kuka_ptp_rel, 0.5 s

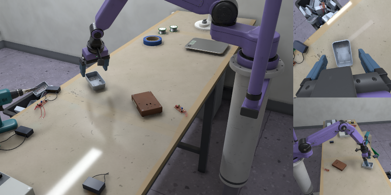R joints 15 -28 65 77 -37 25 74, 651 21 81, 33 -19 -92, -49 -87 0, 94. Camera -83 890 634, 41 -74 -53, -88 -47 -2

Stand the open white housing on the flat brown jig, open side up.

PTP_REL {A1 -0.35, A2 0.49, A3 3.32, A4 -2.19, A5 -1.44, A6 -0.84, A7 1.71}
GRIP(80.0)
